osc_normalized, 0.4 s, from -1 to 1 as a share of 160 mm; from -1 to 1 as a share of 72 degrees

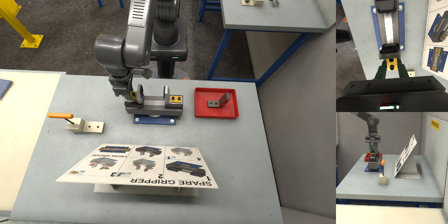R 520 -136 164, 0 0 -100, 100 -3 0, 29. Camera 830 9 719, -39 1 -92, -1 100 2

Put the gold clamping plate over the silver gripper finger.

[-0.002, -0.002, -0.067, 0.000, 0.000, 0.000, 1.00]
